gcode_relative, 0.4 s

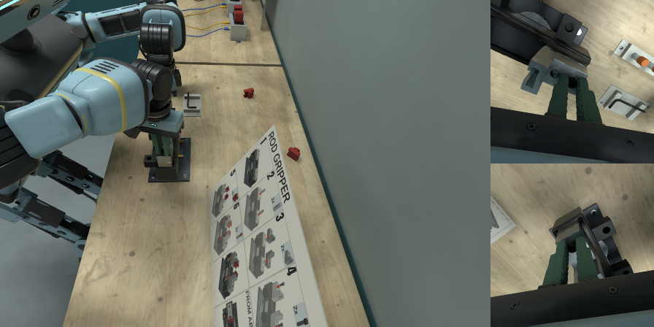R 462 -112 140, 0 0 -100, -99 16 0, 12. L 440 59 140, 0 0 -100, -37 93 0, 12. Base. Camera 644 -619 694, 5 65 -75, 100 3 9

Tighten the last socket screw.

T1 G91 G1 X0.0 Y0.0 Z0.0 A0.0 B0.0 C0.0 S26.9
T2 G91 G1 X-0.1 Y0.1 Z0.0 A-0.3 B-0.3 C-0.4 S26.8
